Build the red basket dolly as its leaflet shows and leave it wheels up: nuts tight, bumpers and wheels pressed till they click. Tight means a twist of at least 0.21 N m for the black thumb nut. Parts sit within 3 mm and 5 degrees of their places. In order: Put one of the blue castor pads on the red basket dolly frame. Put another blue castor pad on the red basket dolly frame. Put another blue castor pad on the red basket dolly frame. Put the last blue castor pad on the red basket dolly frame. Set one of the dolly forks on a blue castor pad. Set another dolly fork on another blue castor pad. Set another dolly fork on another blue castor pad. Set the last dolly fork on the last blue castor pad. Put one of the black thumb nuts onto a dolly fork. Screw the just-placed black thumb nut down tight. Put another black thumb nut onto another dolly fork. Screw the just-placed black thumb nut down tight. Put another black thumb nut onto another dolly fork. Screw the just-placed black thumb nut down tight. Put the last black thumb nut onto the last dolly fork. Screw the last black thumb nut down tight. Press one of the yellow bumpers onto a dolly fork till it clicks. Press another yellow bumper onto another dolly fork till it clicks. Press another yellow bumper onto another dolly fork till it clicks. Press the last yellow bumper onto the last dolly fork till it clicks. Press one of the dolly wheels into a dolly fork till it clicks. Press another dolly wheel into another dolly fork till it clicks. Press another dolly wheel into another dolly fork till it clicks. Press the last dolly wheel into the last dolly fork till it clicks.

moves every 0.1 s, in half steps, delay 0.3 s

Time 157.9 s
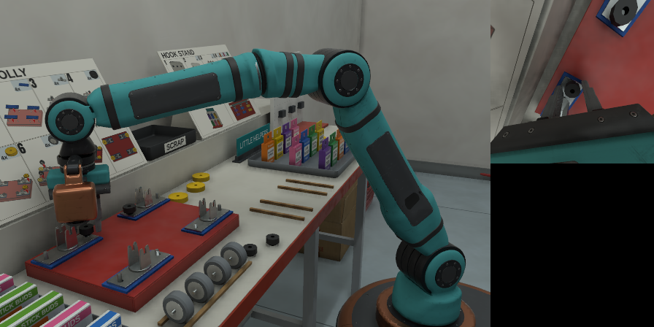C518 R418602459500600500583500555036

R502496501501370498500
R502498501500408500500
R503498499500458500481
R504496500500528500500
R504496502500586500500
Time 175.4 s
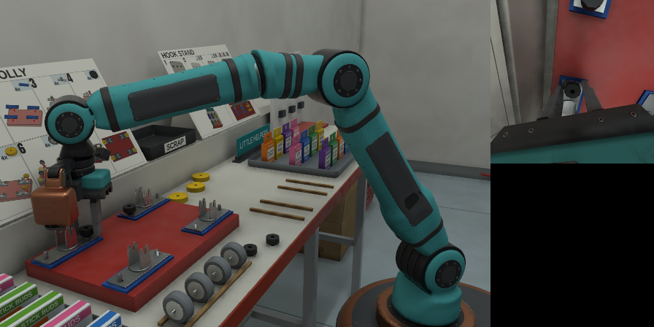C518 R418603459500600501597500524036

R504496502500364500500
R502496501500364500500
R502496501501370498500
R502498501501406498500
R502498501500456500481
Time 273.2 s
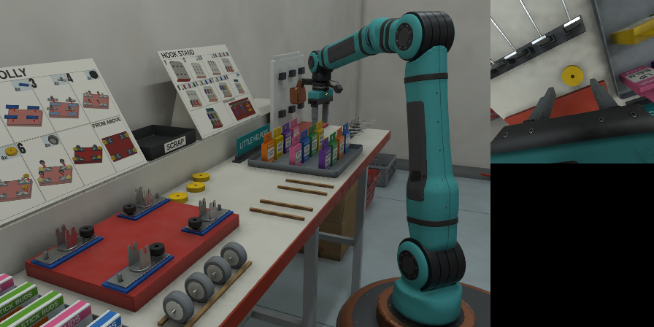C518 R571602678500600500438500422066

hold
hold
hold
R500498496
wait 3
R500512496
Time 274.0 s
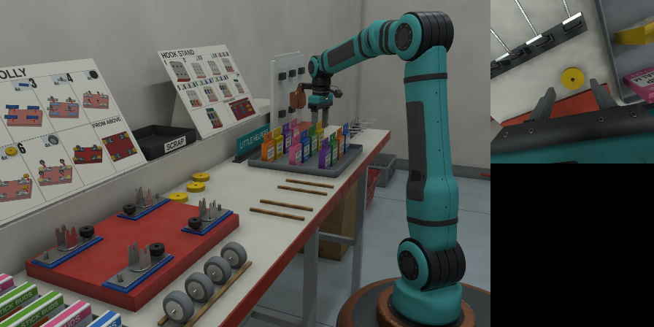C518 R571603677500600500438500422066

R500528496
R500542496
R502546496
R502538496
R502528496
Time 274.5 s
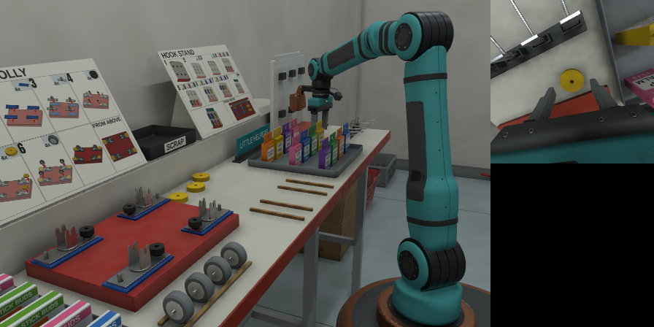C518 R570607677500600500438500422066

R501512498
R501504498
hold
R502498496502500501471
hold
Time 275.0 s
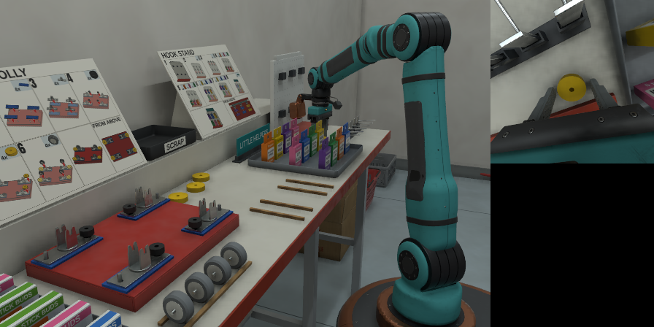C518 R571613677500600500438500422066

hold
R501498498500500500500
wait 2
R501478498500498500500
R501454498500494500500
R501426498500486500500
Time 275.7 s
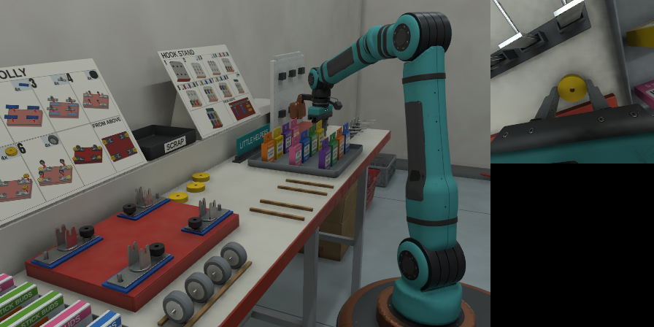C518 R571613677500600500438500422050

R501410498500480500500
R502418496500480500500
R502436496500484500500
R501464498
R501482498
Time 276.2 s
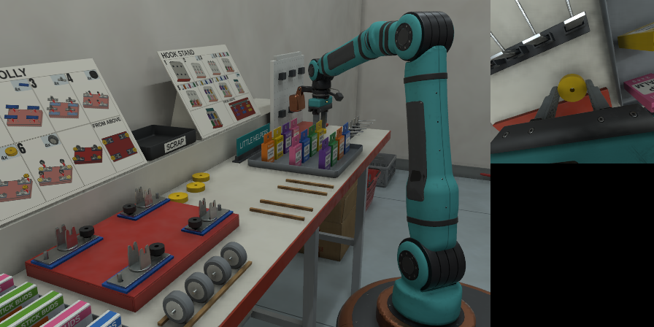C518 R571601677500600500445500417050

hold
hold
R500472491500492500500
R499446482500484500500
R497420457500472500500
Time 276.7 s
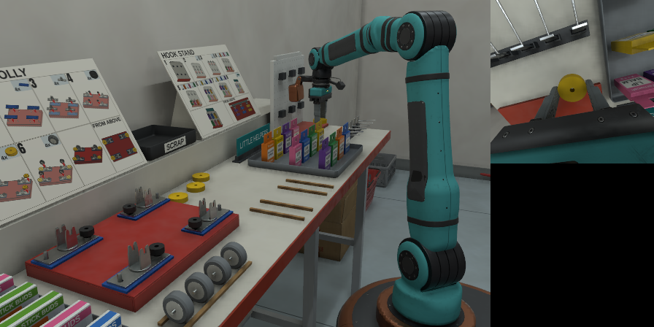C518 R571595677500600500449500414050

R496412430500462500500
R493422401500456500500
R491440380500456500500
R492464370500460500500
R492480365500462500500
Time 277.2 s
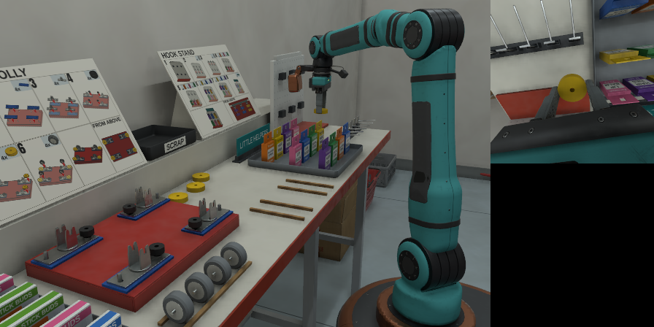C518 R570581667500600500469500405050

R492492365499466502500
R490500363497466501500
R490502363497468501500
R489504362498466499500
R489502362500466500500
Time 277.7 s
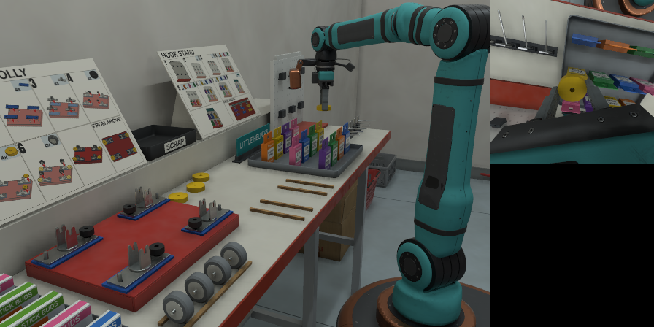C518 R568577639500600501497501400050

R487502361499466502500
R484502362499466502500
R479502364497466501500
R474504366497466501500
R468504368497466501500
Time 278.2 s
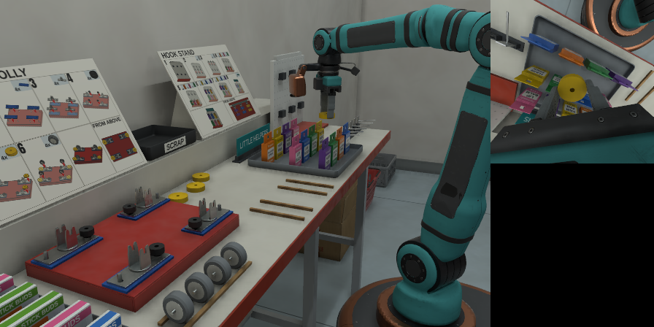C518 R565577609500600501523501403050

R464504368497466501500
R457504370497464501500
R452504372497464501500
R446504374497464501500
R440502378499464502500
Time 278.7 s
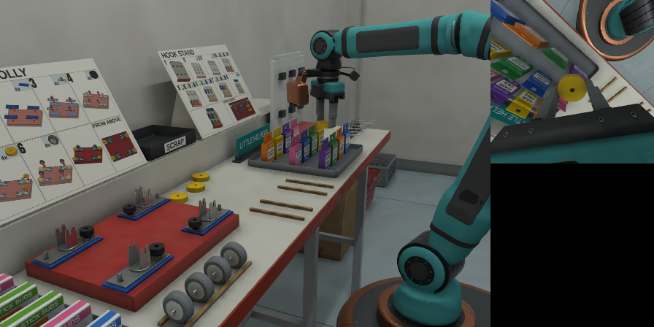C518 R558579580500600501547500412050

R435502380497464501500
R430504382497464501500
R424504384497464501500
R418504388497466501500
R415504390497466501500
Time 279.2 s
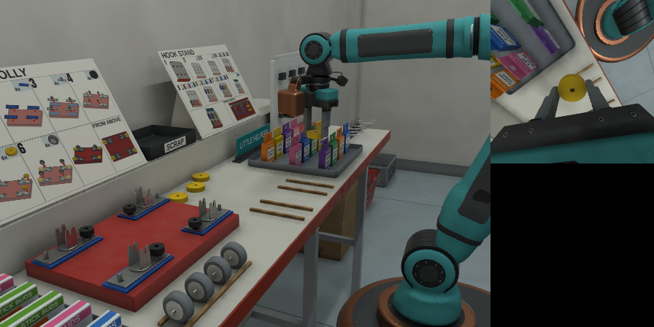C518 R545579554501600501569500428050

R411504395497466501500
R407504398497466501500
R404504401497466501500
R401504402497466501500
R401504402497466501500
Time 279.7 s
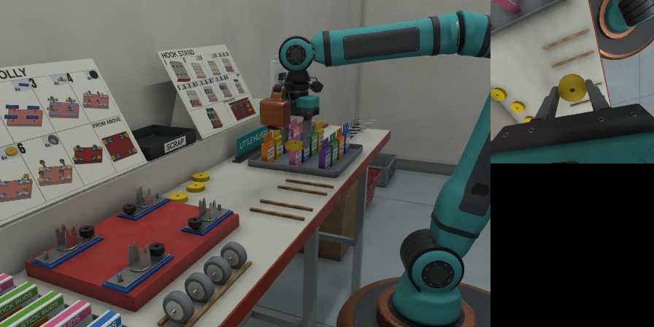C518 R527581531500600501586500449050

R401504402497466501500
R400502404497468501500
R400504404499468502500
R401512406499466502500
R405524408499462502500
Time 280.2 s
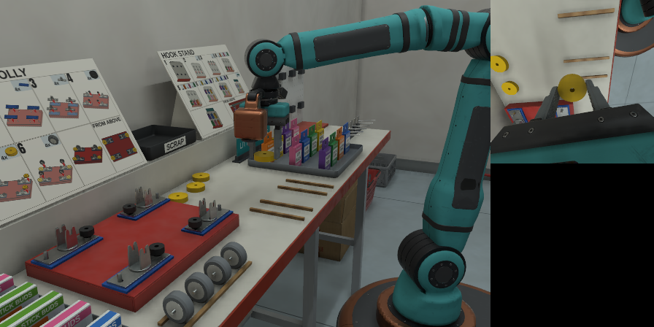C518 R506582510500600500596500472050

R414548418498460499500
R428568431498460499500
R452576455498466499500
R476566476499476502500
R492540492499486502500
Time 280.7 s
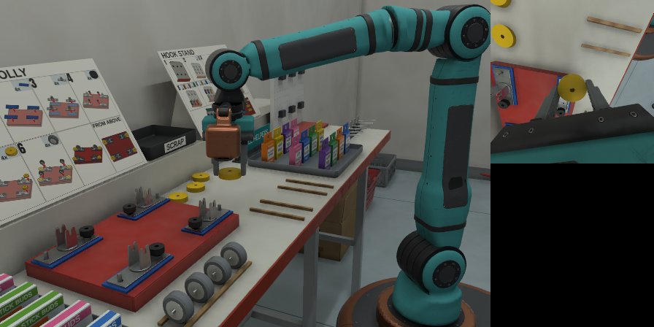C518 R485591490501600500600499503050

hold
hold
hold
hold
hold
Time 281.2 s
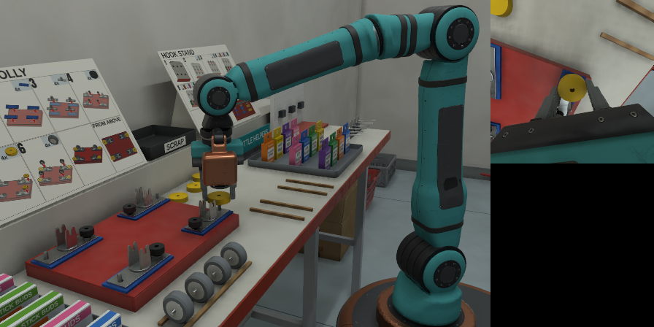C518 R483598489500600500599500511050

hold
R503498503
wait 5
R504502500499500502500
R504510500
R504520502
R502526501
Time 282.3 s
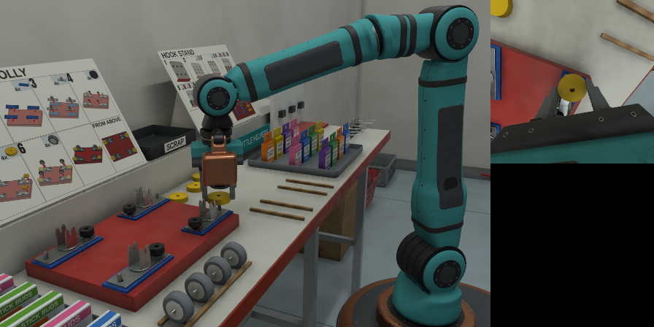C518 R483598489500600500599500511050

R502526501
R502522501
R502518501
hold
hold
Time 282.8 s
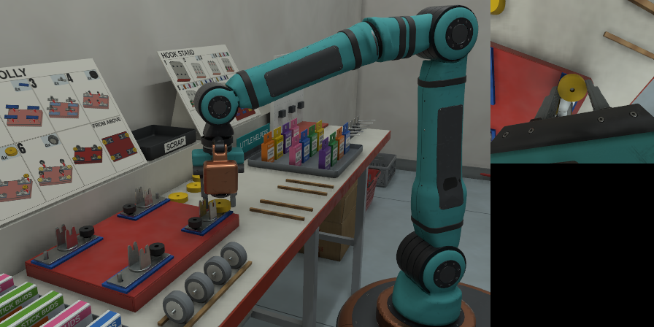C518 R483603489500600500599500511050

hold
R502502501
R503494499
R503492499
hold
hold
R502492501500500500515
R502492501500500500512
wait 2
R502492501
